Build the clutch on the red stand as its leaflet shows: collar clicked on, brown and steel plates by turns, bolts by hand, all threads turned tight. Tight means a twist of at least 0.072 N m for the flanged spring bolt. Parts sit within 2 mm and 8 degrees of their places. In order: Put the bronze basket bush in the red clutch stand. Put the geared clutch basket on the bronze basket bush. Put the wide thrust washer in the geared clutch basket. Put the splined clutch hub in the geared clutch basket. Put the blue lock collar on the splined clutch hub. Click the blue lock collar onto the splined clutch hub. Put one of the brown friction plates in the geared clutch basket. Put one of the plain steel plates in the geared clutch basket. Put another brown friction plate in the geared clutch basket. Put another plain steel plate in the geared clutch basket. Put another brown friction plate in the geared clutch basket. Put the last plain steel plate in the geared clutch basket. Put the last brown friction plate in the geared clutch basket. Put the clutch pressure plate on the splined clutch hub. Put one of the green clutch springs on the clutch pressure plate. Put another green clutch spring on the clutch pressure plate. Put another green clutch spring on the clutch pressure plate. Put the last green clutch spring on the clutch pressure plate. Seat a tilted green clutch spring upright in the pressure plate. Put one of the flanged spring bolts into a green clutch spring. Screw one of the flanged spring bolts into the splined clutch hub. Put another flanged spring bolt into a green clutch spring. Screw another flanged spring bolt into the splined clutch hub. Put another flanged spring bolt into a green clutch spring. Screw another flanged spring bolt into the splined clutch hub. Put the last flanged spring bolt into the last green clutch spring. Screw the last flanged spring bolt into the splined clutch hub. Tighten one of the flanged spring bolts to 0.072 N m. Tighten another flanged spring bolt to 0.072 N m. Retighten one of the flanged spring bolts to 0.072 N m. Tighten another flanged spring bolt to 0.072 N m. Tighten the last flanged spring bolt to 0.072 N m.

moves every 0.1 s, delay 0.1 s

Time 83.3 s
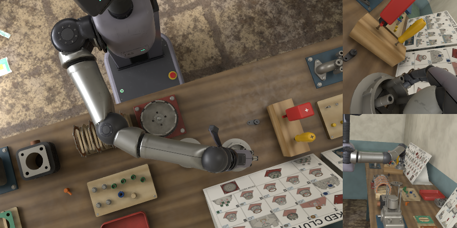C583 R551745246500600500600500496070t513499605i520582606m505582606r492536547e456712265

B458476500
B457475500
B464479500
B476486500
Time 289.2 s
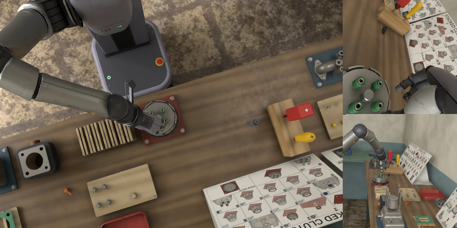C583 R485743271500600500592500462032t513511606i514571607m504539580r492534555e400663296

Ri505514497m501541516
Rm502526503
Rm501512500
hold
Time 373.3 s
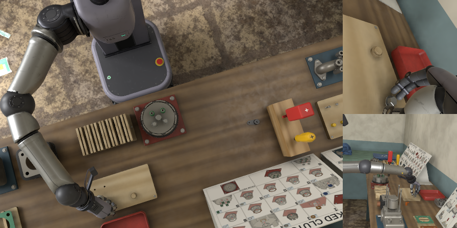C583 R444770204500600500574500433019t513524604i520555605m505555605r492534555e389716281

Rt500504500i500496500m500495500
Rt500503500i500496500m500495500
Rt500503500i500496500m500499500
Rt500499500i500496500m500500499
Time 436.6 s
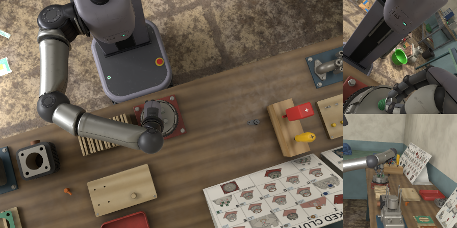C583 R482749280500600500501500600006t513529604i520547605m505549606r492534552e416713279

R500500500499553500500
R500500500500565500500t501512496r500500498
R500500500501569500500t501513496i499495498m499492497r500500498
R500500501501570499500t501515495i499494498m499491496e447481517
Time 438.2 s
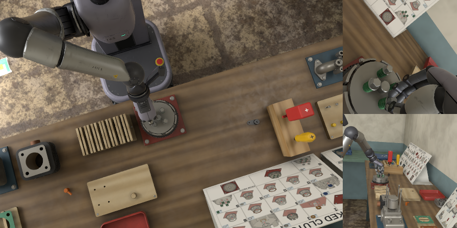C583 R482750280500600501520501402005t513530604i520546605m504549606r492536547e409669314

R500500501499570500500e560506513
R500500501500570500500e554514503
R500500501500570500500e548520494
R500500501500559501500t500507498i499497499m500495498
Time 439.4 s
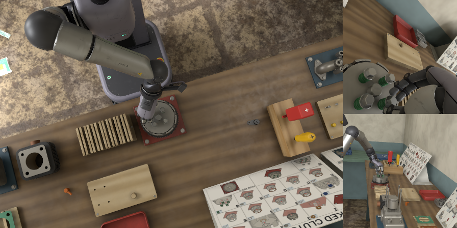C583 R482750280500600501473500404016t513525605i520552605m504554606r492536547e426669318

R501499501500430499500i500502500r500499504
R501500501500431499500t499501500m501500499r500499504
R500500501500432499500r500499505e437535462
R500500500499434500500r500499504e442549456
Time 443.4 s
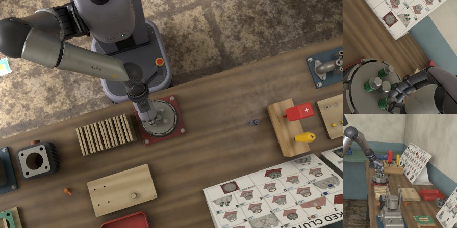C583 R482750280500600501524501403005t513530604i520547605m505550606r492535548e408669313

R500500501500570500500
R501501501500570500500e555513504
R500501501500570500500e546521491
R500500501500562501500t501508498i499496499m500495498
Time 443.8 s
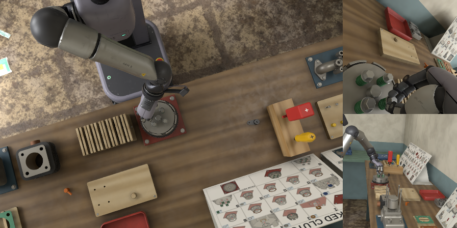C583 R482750280501600500443501418005t513530604i520547605m505550606r492535548e429669320

R500500501500543501500t500501500i500499500m500499500e523516488
R500500501500515500500t500499500i500501500m500501500
R500500501500480500500t500498500i500503500m500503500
R499501500500452500500t500497500i500504500m500504500e470486502
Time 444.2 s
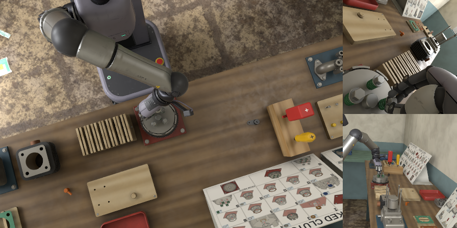C583 R482750280500600500414500450007t512529605i520547605m505550606r492535548e439674316

R499500501500436500500t500497500i500505500m500505500
R500500501500430500500t500497500i500504500e447487495
R500499501500429500500t500498499i500502500
R501499501500429500500e437501482
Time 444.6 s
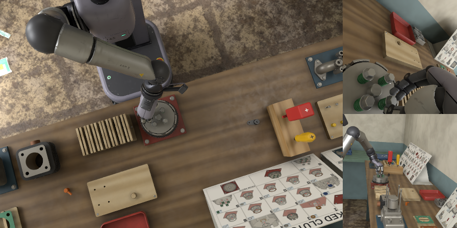C583 R482750280500600500469500405016t513525605i520552605m505555606r492535548e426670316

R500499501500430500500t500500499i500501500r500499503
R500500501500431500500t500500501m500499500r500499505
R500500501500433500500t500500501r500498505e438531467
R500499501500435499500i500501500r500499505
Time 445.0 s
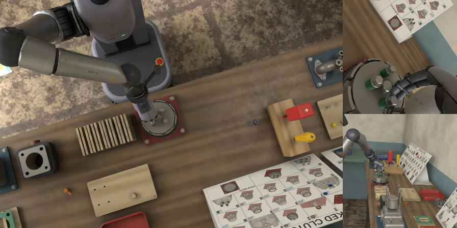C583 R482750280499600501550501413017t513524604i520553605m505555606r492534551e405672309

R500499500500438499500e452554459
R500499498499440499500
R500500498499441499500
R500500499499440500500e492556467
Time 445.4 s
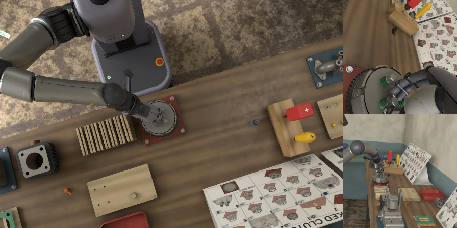C583 R482750280499600501595501470017t513524605i520554605m505554606r492533555e388688295

R501500500500438500500
R501500500500434500500
R501500501500431499500
R502500501500429499500e545527480
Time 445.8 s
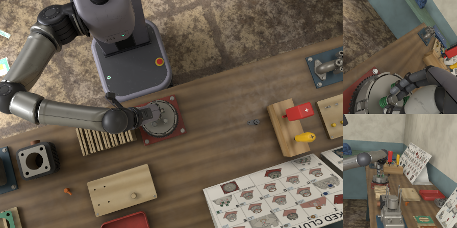C583 R481750279498600500591502542017t513524605i520554605m505554606r492533555e389705285

R502499502500429499500
R501499502500429500500
R501499502500439500500t500506500i500495500m500494500
R501499502500458501500
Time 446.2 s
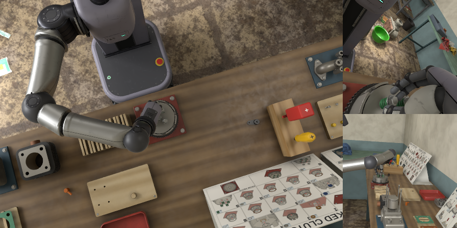C583 R482750280500600500529500596017t513524605i520554605m505554606r492534555e406712279

R501500501500477501500t500506500i500495500m500494500
Rt500501500i500494500m500496500e509503500
Ri500495500m500499499
Ri500494500m500500499
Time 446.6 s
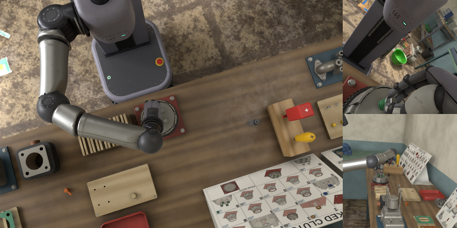C583 R482750280500600501501499600008t513528605i520548606m505549606r492534555e416713279

Rt500507498i499498499m500497499
Rt500511497i499497498m500494498r500500499
R500500500499503500500r500500498
R500500500499521500500t501512496i499496498
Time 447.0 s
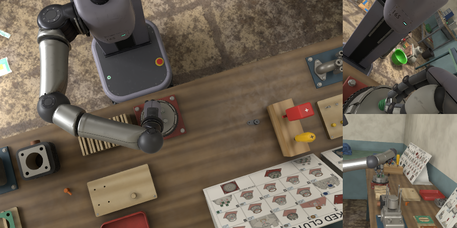C583 R482750280500600500501500600006t513529605i520546605m505549606r492534555e416714279

R500500500499543500500t501512496m499493497r500500498
R500501500500561500500t501513496i499495498r500500498e447494504
R500501500500569500500t501514495m499492496r500500498
R500501500501571499500
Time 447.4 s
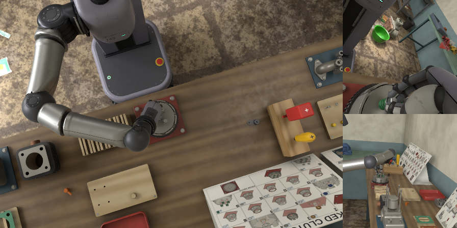C583 R482750280499600499549501587005t513529605i520546605m505549606r492534552e406712279

R500500500500571499500t501516494i498494498m500491496r500500498e451478520
R500500500501569499500
R501500501501566499500
R501500501501563499500r500501498
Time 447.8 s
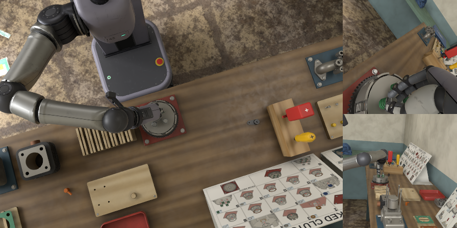C583 R482750280499600500597502523005t513530605i520546605m505549606r492534550e389705285

R501501501500561499500
R500501501500560499500
R500501501500560499500e535440544
R500501501500561500500r500501499
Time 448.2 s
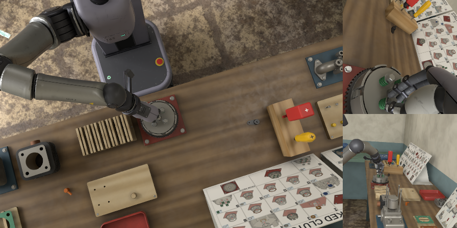C583 R482750280499600501588501452005t513530605i520546605m505549606r492535548e389686297

R500501500500564500500e555459540
R500501500499568500500
R500501500499570500500e565481531
R500501500499571501500
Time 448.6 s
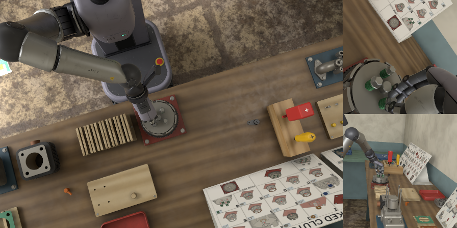C583 R482750280500600501530501405005t513530605i520546605m505549606r492535547e406670311

R500501501500571501500e563502517
R500501501500571500500
R500501502500570500500e551517499
R500501502500566500500t500512496i499495498m500493497e542520491
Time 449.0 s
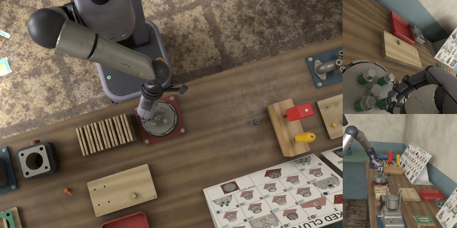C583 R482750279501600500448500414005t513530605i520546605m505549606r492535547e428669319

R501501502500546501500t500504499i500498499m500498499
R501500501500524500500t501499500i500501500m500501500
Rt502498500i500503500m500502500
R499500501501502500500t502497500i500504500m500503500
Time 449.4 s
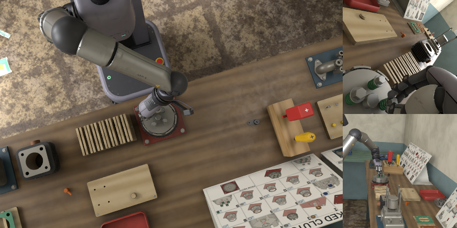C583 R482750280500600499413500450007t511528605i521546605m505550606r492535547e439674317

Rt501496500i500505500m500504500
R500500501t500494500i500509500m500505500r500499503
Rt500494499i499508500r500498505
Rt500498500i499505501r500498505
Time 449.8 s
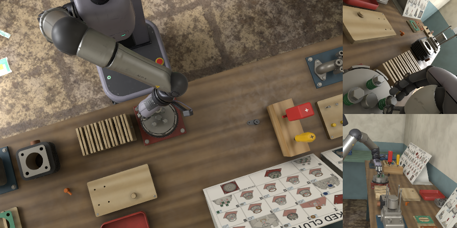C583 R482750280500600500413500451018t513524605i521553605m505555606r492535549e439674317

Rr500499505
R500498500i500499500m500500499
R500488500t500501500
R500478500500497500500
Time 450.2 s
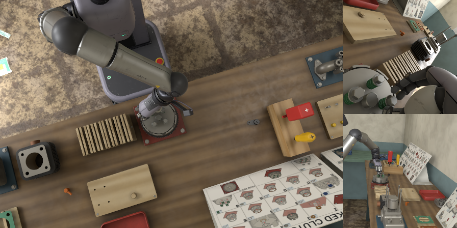C583 R482750280500600500413500451021t513522605i520556606m505556605r492533554e439674317

R500479500500480499500r500500501e481489506
R500488501500461500500e470486504
R499495501500447500500e461485501
R500498501500442500500e455487498
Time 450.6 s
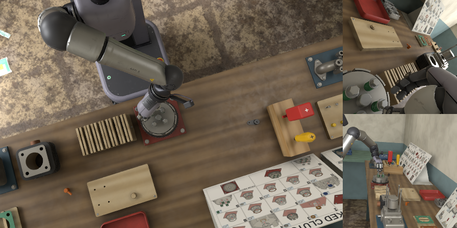C583 R482744280500600500430501429020t513523605i520555605m505556605r492533555e434671319

R500499501500440500500
R501500501500440500500e447498488
R500500501500440500500
R500500501500440499500e442513476
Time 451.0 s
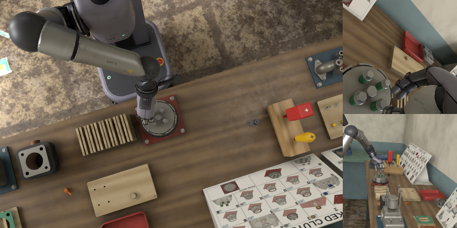C583 R482744280500600501493501400020t513523605i520555605m505556605r492533555e418668317

R500500501500440499500
R500499501499443499500
R500499500499460500500e464523477
hold
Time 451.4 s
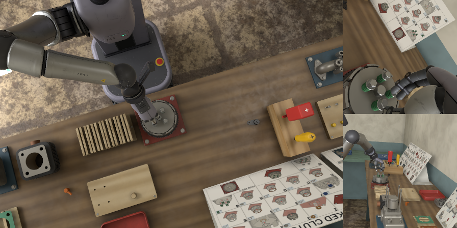C583 R482744280500600501559501419020t513523605i520555605m505556605r492533555e399673308

R501500500
hold
R501500501500500500500
hold
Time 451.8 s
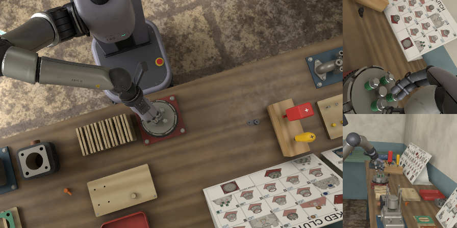C583 R482744280500600500567500426020t513523605i520555605m505556605r492533555e394677304

R503499501500496500500t500503499i500499500
R509497503500488500500t500507498i500497499m500497499r500501499
R515495504500481500500t500502500i500499500m500499500r500501500
R518494505500477500500t500506499i500498500m500497500r500500499
R519494505500476500500t501509498i499496499m500496499r500500497
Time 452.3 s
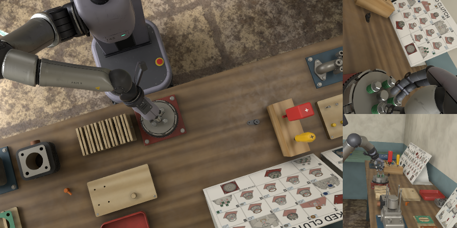C583 R484743281500600500575500434014t513527603i520553605m505554604r492534555e394678302

R519494505500476500500t500497501i500501501m500500501r500500501
R515496504500470500500r500500501
R509497502500459500500i501503501e495540468
R504499501500449500500i500501500e495550464
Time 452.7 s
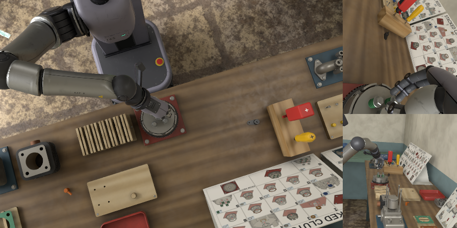C583 R490741282499600500591501460013t513528604i520553606m505553605r492534555e395684297

R501500499500443499500e502552466
R500500500500452499500
R500499501500470499500
hold
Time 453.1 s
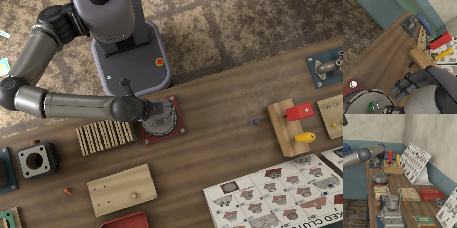C583 R491741282499600500598500519017t513524605i520554606m505554606r492534555e396700285

hold
R501500501500499500500
hold
hold
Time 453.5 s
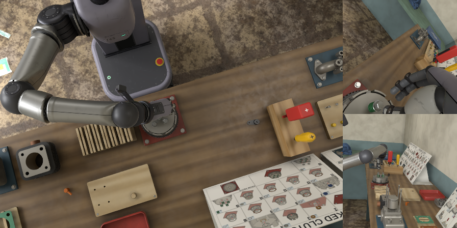C583 R491741282500600500595500530017t513524605i520554606m505554606r492534555e397702284

R501500501500487500500
R500500501500474500500
R501500500500464500500
R501502500500463500500e525518490
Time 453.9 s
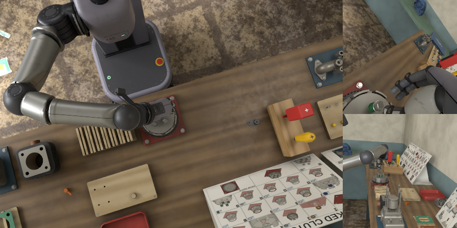C583 R491741282500600500591500542017t513524605i520554606m505554606r492534555e399704283

R501510501500474500500
R501520502499486500500
R500524502
R500521502
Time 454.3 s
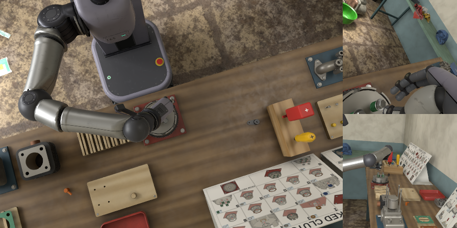C583 R491744282500600500572500570017t513524605i520554606m505554606r492534555e405709280

R500513501
hold
R501502501
R501500501t500505500i500495500m500495500
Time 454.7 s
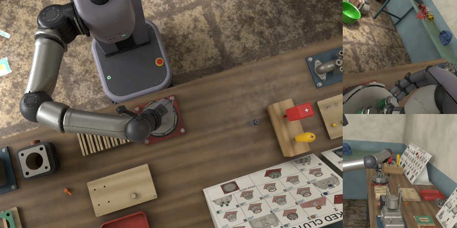C583 R491750282500600500571500570017t513524605i520554606m505554606r492534555e405711280

Rt500506500i500494500m500494500
Rt500506500i500494500
Rt500502500i500494500m500496500
Rt500500499i500494499m500500499
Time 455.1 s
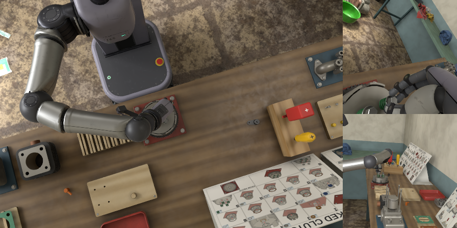C583 R491750282500600500571500570009t513528605i520550606m505550606r492534555e405711280

Rt500503499i500496499m500498499
Rt501511497i499495498m500495498r500500499
Rt502518495i498493497m500492497r500500497
Rt502517494m500492496
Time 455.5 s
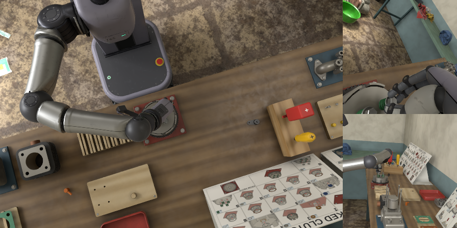C583 R491750283500600500571500570007t513528605i520546606m505549606r492534555e405711280

Rt501517494m500491496
Rr500500498
Ri498493497r500500498
Ri498492497r500500498
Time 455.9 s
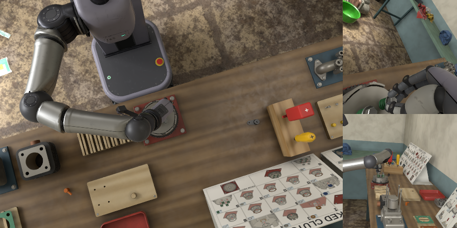C583 R491750282500600500571500570005t513530605i520546605m506549606r492534552e405711280

Rt502517493m499490495r500500498
Rt502518493r500500498
R500500501500507500500r500501498
R500500501500518500500t502518493i498491496m500489495r500501498e487495503
R500500500500529500500t502519493
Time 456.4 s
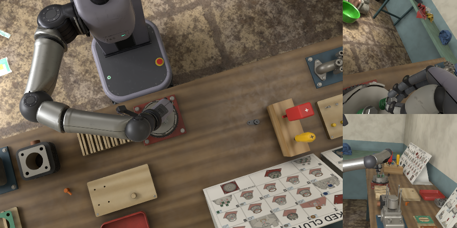C583 R491750282500600500572500569005t513530604i520546605m505549606r492534549e404711280

R500500500500534500500r500501499
R500500501500536500500t504521491i497491496m498488494
R500500501501536500500t505522491m498487494e484478512
R500500500501537500500r500501499
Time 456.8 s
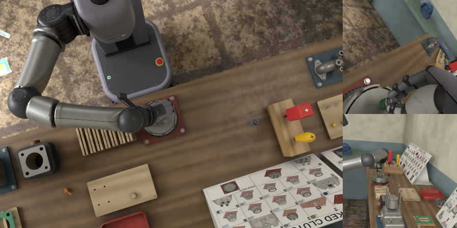C583 R491750283500600499592500539005t510530604i520545605m506550606r492535547e398706282

R500500500501537500500i498490496
R500500500500530500500e497473515
R500500501500518500500
hold
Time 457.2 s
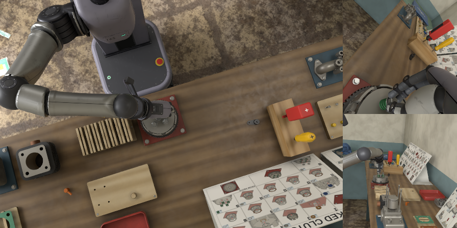C583 R491750283500600500600500497005t511531604i520546605m505550606r492536547e394697287

hold
hold
hold
R500500500500513501500t506521491
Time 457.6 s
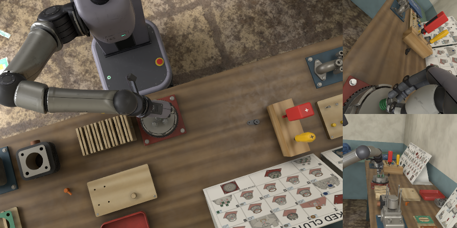C583 R491750283501600500600499491005t511531604i520546605m505550606r492536546e394695288

R500500500500525501500
R500500501500534501500e513464524
R500500501500535500500
R500500500500526500500
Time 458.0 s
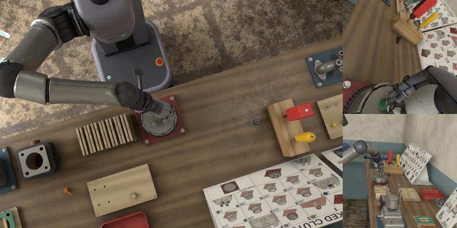C583 R491750283500600500593500464005t511531604i520546605m505550606r492536546e397688293

hold
hold
hold
Rt507521491
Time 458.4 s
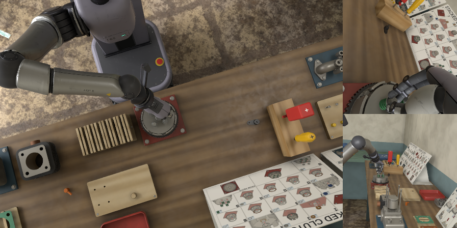C583 R491750282500600500586500448005t511531604i520546605m505550606r492536546e400681298

hold
R500500500500506500500
R500500500501516500500
R500500501501525500500e518483515
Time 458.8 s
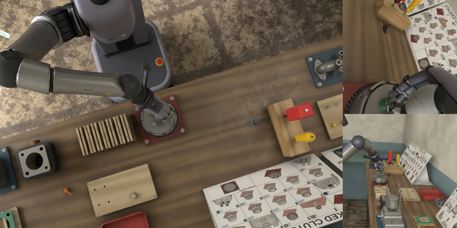C583 R491750282500600500584500446005t512531604i520546605m505550606r492536546e400681298

R500500501500529500500
R500500501500531500500
R499500500500531501500
R499500500500526501500
